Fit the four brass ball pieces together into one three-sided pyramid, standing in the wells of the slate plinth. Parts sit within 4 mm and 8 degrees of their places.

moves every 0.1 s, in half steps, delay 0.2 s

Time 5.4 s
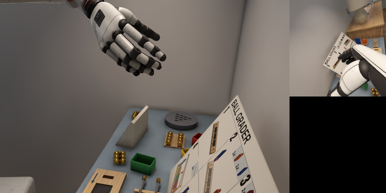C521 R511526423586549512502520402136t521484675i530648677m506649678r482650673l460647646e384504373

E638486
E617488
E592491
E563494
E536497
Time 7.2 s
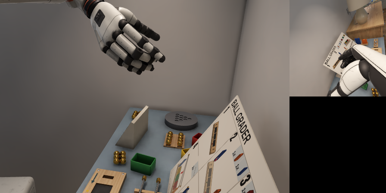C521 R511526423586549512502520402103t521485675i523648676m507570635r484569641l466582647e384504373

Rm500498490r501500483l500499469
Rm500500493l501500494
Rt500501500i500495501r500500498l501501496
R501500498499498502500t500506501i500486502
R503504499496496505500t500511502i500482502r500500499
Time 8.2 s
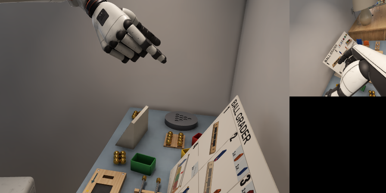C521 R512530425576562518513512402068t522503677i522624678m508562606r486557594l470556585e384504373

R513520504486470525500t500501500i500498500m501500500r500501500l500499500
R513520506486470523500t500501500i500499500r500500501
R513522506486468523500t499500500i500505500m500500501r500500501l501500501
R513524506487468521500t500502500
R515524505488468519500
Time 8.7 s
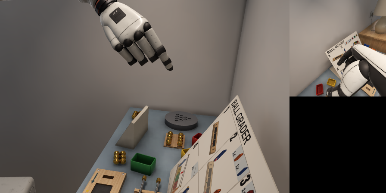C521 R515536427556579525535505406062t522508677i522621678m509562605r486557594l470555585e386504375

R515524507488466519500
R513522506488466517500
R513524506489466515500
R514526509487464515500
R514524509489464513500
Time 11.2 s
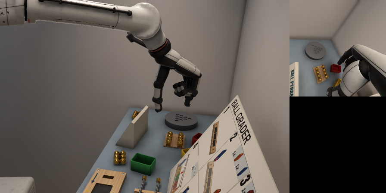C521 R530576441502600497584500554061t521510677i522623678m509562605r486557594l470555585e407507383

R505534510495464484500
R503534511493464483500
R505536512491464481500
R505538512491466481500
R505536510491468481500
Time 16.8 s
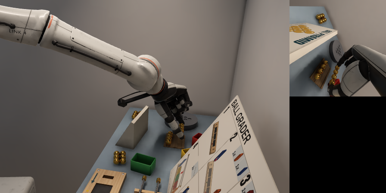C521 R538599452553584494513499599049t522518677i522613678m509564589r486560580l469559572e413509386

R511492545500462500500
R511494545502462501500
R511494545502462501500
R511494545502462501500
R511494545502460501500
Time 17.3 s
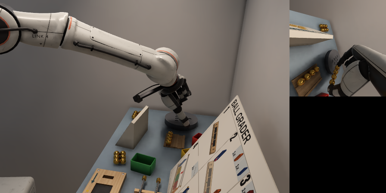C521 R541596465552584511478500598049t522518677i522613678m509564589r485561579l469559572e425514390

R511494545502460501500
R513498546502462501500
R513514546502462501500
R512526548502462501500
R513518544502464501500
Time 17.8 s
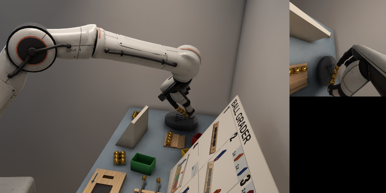C521 R544597479545584529444501583049t522518677i522613678m509564589r485561579l469559572e442528397

R510502541503468499500
R506496527501478498500
R503496516500488500500
R503496505502494501500
hold
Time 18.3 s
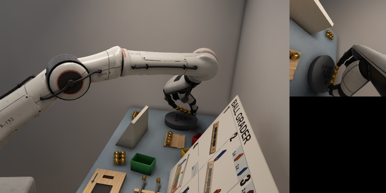C521 R546600489536585540425501566049t522518677i522613678m509564589r485561579l469559572e455546405

hold
hold
R499506497500502500500
R499514497
R499516497
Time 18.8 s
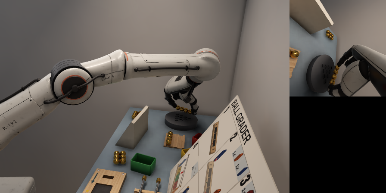C521 R546600489536584540425500566049t522518677i522613678m509564589r485561579l469559572e456547405

R499512497
R499510497
R497508497
R497506497
R498502499t500514499i501486499
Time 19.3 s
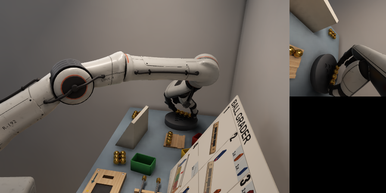C521 R546605489536584540425500566049t522518677i522613678m509564589r485561579l469559572e456547405

Rt500505500i500495500
Rt500499500i500501500
R499498497t500499500i500501500
Rt500498500i500502500
Rt500497500i500502500
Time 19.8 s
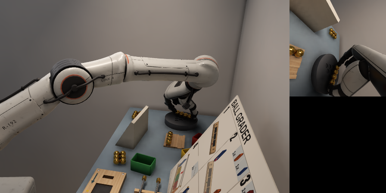C521 R546605489536584540425500566051t522517677i522615678m509564589r485561579l469559572e456547405

Rt500494500i500506500m500499502r500499502l500499502
Rt500496500m500499508
Rm500499508r500497508l500499506
Rm500500509r500498505l502496506
Rm500500508r501496506l502498508
R497492497m500499506r501498505
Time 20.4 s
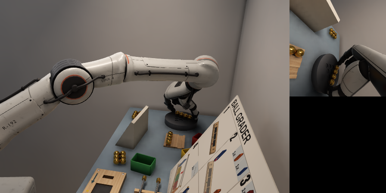C521 R546605489536584540425500566058t521512677i522621678m509562597r486558585l468558576e456547405

R497488497m500499504l500501504
Rr500500503l500500503
Rr499501502
Rr499501502
Rr500501502
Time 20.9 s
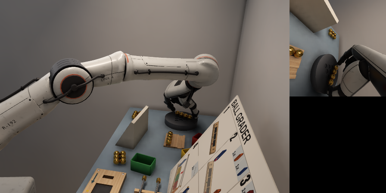C521 R546604489536584540425500566058t521512677i522621678m509561605r486556592l470556585e456547405

R498496499
R498488499
R498476499t500503500i500498500
R496462499500502500500t500505500i500495500
R494454498498504499500
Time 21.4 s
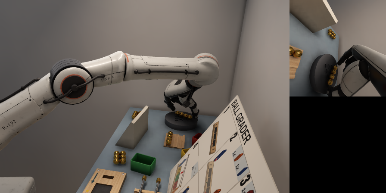C521 R546601489536584540425500566056t522513677i522620678m509561605r486557594l470556585e456547405

R482464503491510501500t500504500i500495500
R470482509486518506500t500504500i500496500
R458494514483524507500t500499500i500499500
R452496512481528507500t500505500i500495500m500500499r500500499l501500499
R448496513482530505500t500501500i500499500m500501500r499500500l501500500
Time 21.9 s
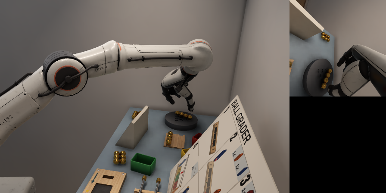C521 R541596491537589528434504575048t522518677i522614678m509561605r486557594l470556585e450539406

R448498513484532503500t500505500i500495500r500500499l500500499
R444498512487534502500t499500500i500501500r500500501l500500501
R443498514487534500500l500499500
R441498515492534498500t500499500l501500500
R441500513495534496500
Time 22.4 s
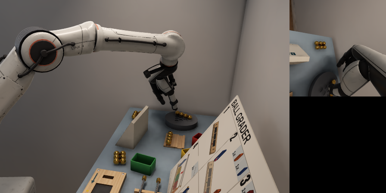C521 R527596493538592502460515591045t521521677i522611678m509562605r486557594l470555585e434525407

R442500511499532496500
R442500511501530496500
R440500511506530495500
R440500511508530494500
R441502509512528495500
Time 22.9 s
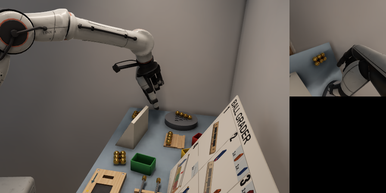C521 R510597497540591489493515599045t521520677i522612678m509562605r486557594l470556585e418515403

R443506509514526496500
R446520506516522497500
R450530505516520497500
R465522504513514498500
R480506502
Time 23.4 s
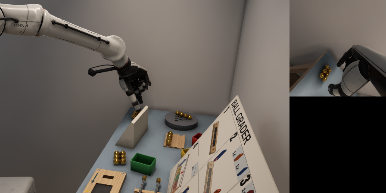C521 R497602499541591492515502599045t521520677i522612678m509562605r486557594l470556585e405509397

R492500500504502501500
hold
hold
hold
hold
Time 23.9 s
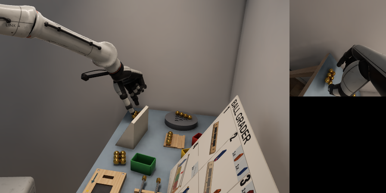C521 R494603500540591494518499598045t521520677i522612678m509562605r486557594l470556585e404508396

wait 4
R499510496
R499522496499500497500
R501530498
R500530500
R499524497500498500500
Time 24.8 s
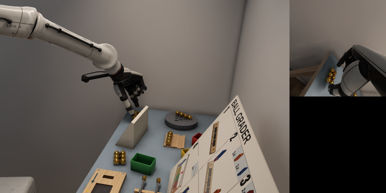C521 R495607499541591493518499598045t521520677i522612678m509562605r486557594l470556585e405508397

R499514496
R499504497
hold
hold
Rt500504500i500497500
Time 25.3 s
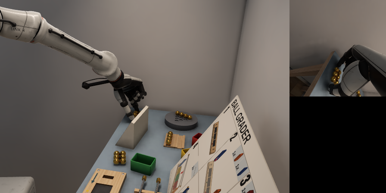C521 R495611499541591494517499599045t521520677i522612678m509562605r486557594l470556585e405509398

Rt500506500i500495500
hold
Rt500505500i500495500
Rt500505500i500495500
Ri500494500
Rt501500500i500499500
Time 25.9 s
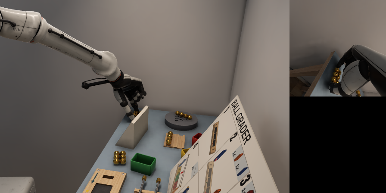C521 R495611499541591494517499599036t521527677i521606678m509562605r486557594l470556585e405509398

Rt501508499i501492499m500500499r500500498l500500499
Rt502516497i502484497m500499495r500500496l500500496
Rt502522495i503478495r500500496
Rm500500495r500500496l501501496
Rt501522495i502478495m500500495r500500496l501501496
Rt501522496r500500496
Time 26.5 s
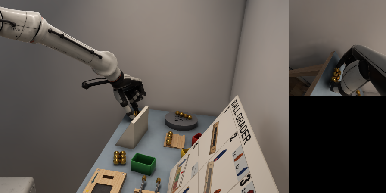C521 R495611499541591494517499599032t521530676i522604678m509562599r486557589l470556580e405509398

Rm500500496r500501496l500501497
Rm500500496r500501496l500501497
R501498498
R501490498m500500496r499501496l500501497
R501480498
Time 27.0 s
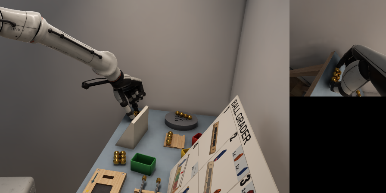C521 R495611499541591493517500599032t521530676i521604678m509562593r487557583l470558575e405509398

R503464499502504501500m500501497r499502498l500501498
R505456497503508503500
R514464496506516508500m500502499r500502499l500501499
R523478493507524511500
R530490493508528513500r500502499
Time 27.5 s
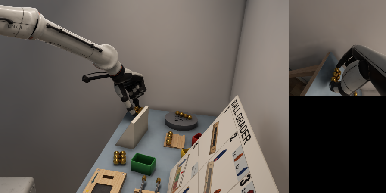C521 R497603499536593493526497597033t521529677i521604678m509563589r486560580l469559572e405508397

R530492493510532514500
R530492491510534514500
R530490491509532511500
R530490491510532509500
R530492491512534510500
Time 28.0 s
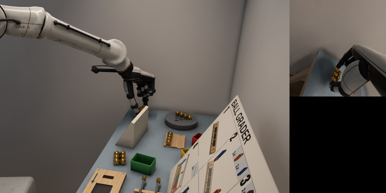C521 R504602497522597493551495586033t521529677i521604678m509564589r486561580l469560572e408510399

R528492490512534508500
R529490488510534507500
R526492489510534507500
R528492490512534508500
R526492489513534506500
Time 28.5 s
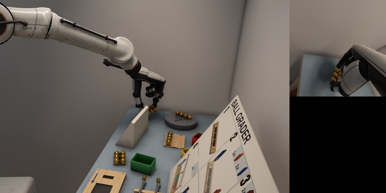C521 R511601495510599499576493564033t521529677i521604678m509564589r486561580l469560572e412511401

R527492488511534506500
R527492488511534506500
R527494488511534504500
R526492489514534502500
R524492489513534504500
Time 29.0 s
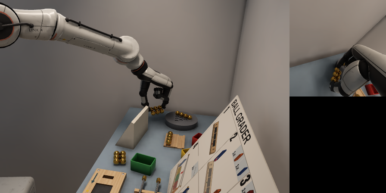C521 R520600493504599510594493532033t521529677i521604678m509564589r486561580l469560572e414513402

R524492489512534502500
R524492489512534502500
R524494489515534500500
R524494489515532500500
R524494489515532498500
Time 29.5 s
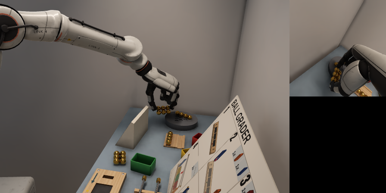C521 R526599491505598521600494503033t521529677i521604678m509564589r486561580l469560572e416514403

R524492489515534498500
R523494488515534498500
R523494488516534497500
R523494488516534495500
R523492488516532495500
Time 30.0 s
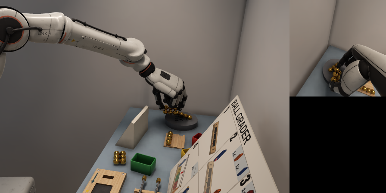C521 R535598489516593534594496467033t521529677i521604678m509564589r486561580l469560572e418515405

R523494488516532495500
R522496490517532493500
R521496492517530493500
R519494491515526492500
R513494492511518493500
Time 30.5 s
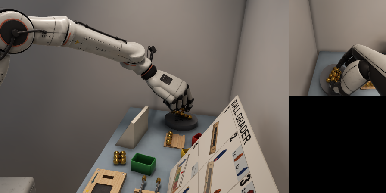C521 R542597487531585542581499441033t521529677i521604678m509564589r486561580l469560572e420517407

R506496495506512495500
hold
hold
hold
hold
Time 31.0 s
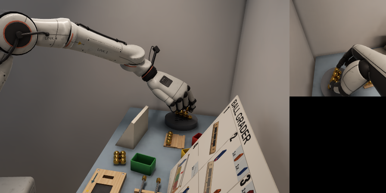C521 R544596486537583543576499435033t520529677i521604678m509564589r486561580l469560572e420518408

hold
R497496497
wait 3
R498506499499500502500
R498514499
R500516500
R499510502
R499508502
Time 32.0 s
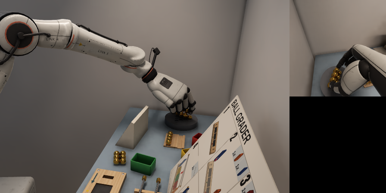C521 R544600487536583542576500435033t520529677i521604678m509564589r486561580l469560572e421519409

R500508500
R500506500
R500504500t501517497i502484497
Rt501506499i501494499
Rt500499500i500501500
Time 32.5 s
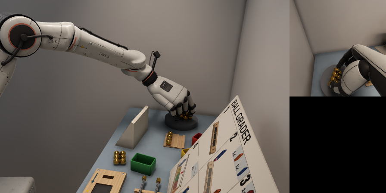C521 R545602488536583542576500435033t521529677i521604678m509564589r486561580l469560572e422519410

Rt500499500i500501500
Rt500498500i500501500
Rt500498500i500502500
Rt500493500i500505500m500499502r500499502l500499502
Rt500494500i500505500m500499508r500500505
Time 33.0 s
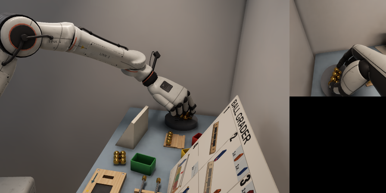C521 R545602488536583542576500435037t521527677i521607678m509564589r486561580l469560572e422520410

Rt500497500i500503500m500497511r500498505l501497507
Rt501500500m500498510r500497509l502496506
Rm500500507l501498507
Rm500501505r499501505l501499505
Rr500500503l500501504
